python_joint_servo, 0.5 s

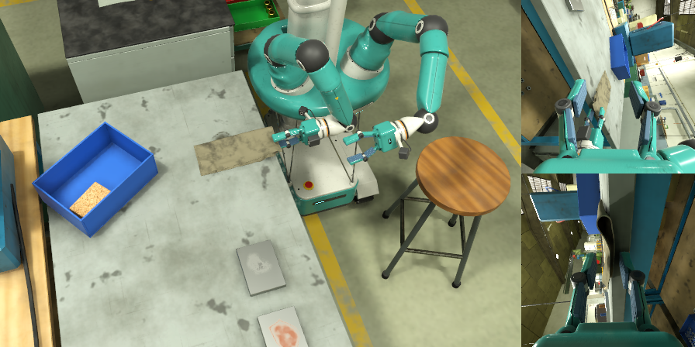R joints -16 48 125 -76 107 83, 390 -311 864, 0 -100 -8, 0 8 -100, 32. L joints -18 49 75 73 58 135, 577 -161 999, 4 -98 -17, -34 -17 92, 60. Torso joints 405. Camera 1357 -680 2222, -53 17 -83, 30 96 1
right.servo_j([-0.287, 0.834, 2.181, -1.322, 1.876, 1.445])
right.gripper.move(0.032)
left.servo_j([-0.307, 0.850, 1.312, 1.279, 1.015, 2.353])
left.gripper.move(0.060)
torso.move(0.405)

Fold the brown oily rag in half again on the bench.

right.servo_j([-0.285, 0.839, 2.179, -1.325, 1.884, 1.448])
right.gripper.move(0.029)
